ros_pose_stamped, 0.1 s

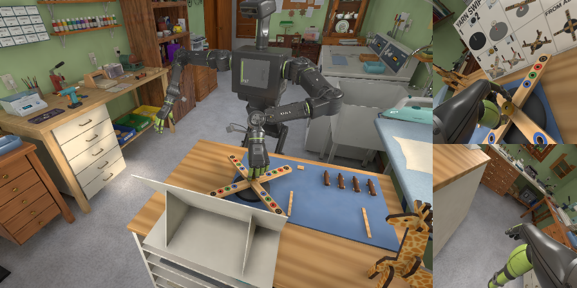R 396 -416 862, 0 0 -100, 100 0 0, 96, tips 15 -12 123, 21 106 124, 4 106 125, -13 107 122, -28 104 102. L 585 227 915, 0 0 -100, -85 -53 0, 8, tips 2 -31 124, 28 -63 126, 7 -44 70, -10 -40 62, -22 -41 56. Base. Camera 1193 465 1503, -69 -46 -56, -54 84 -3
right_pose: {position: {x: 0.3956, y: -0.4156, z: 0.8621}, orientation: {x: -0.707, y: -0.707, z: 0.000, w: 0.001}}
right_gripper: {position: 0.0960}
right_thumb: {thumb_x: 0.0149, thumb_y: -0.0121, thumb_z: 0.1231}
right_index: {index_x: 0.0211, index_y: 0.1057, index_z: 0.1242}
right_middle: {middle_x: 0.0039, middle_y: 0.1063, middle_z: 0.1253}
right_ring: {ring_x: -0.0125, ring_y: 0.1067, ring_z: 0.1216}
right_little: {little_x: -0.0281, little_y: 0.1044, little_z: 0.1022}
left_pose: {position: {x: 0.5847, y: 0.2272, z: 0.9148}, orientation: {x: 0.874, y: -0.486, z: 0.000, w: 0.001}}
left_gripper: {position: 0.0079}
left_thumb: {thumb_x: 0.0025, thumb_y: -0.0308, thumb_z: 0.1242}
left_index: {index_x: 0.0283, index_y: -0.0634, index_z: 0.1256}
left_middle: {middle_x: 0.0069, middle_y: -0.0440, middle_z: 0.0696}
left_ring: {ring_x: -0.0098, ring_y: -0.0405, ring_z: 0.0620}
left_little: {little_x: -0.0219, little_y: -0.0408, little_z: 0.0561}
base: {forward: 0.0000, left: 0.0000, turn_left: 0.000}

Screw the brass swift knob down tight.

right_pose: {position: {x: 0.3957, y: -0.4154, z: 0.8621}, orientation: {x: -0.707, y: -0.707, z: 0.000, w: 0.001}}
right_thumb: {thumb_x: 0.0149, thumb_y: -0.0120, thumb_z: 0.1231}
left_pose: {position: {x: 0.5847, y: 0.2278, z: 0.9145}, orientation: {x: 0.874, y: -0.486, z: 0.000, w: 0.001}}
left_gripper: {position: 0.0001}
left_thumb: {thumb_x: 0.0010, thumb_y: -0.0383, thumb_z: 0.1232}
left_index: {index_x: 0.0295, index_y: -0.0565, index_z: 0.1242}
left_middle: {middle_x: 0.0068, middle_y: -0.0440, middle_z: 0.0697}
left_little: {little_x: -0.0217, little_y: -0.0408, little_z: 0.0562}
base: {forward: 0.0000, left: 0.0001, turn_left: 0.000}
